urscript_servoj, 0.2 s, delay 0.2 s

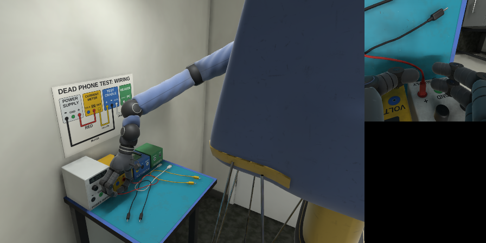R joints 66 22 -100 104 -52 -22 67, 590 141 46, 2 38 -92, -6 92 38, 19, tips 0 -22 159, 15 20 160, -15 20 160. Torso joints 916. Camera -67 614 660, 53 -77 -35, -82 -57 1
servoj([1.1507, 0.3849, -1.7499, 1.8133, -0.9094, -0.3824, 1.1776])
rq_move(222)
set_thumb([0.000, -0.022, 0.159])
set_index([0.015, 0.020, 0.160])
set_middle([-0.015, 0.020, 0.160])
set_torso([0.916])

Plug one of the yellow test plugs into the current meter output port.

servoj([1.1774, 0.4049, -1.7532, 1.8761, -0.9288, -0.3878, 1.2257])
rq_move(221)
set_index([0.015, 0.021, 0.160])
set_middle([-0.015, 0.021, 0.160])
set_torso([0.914])
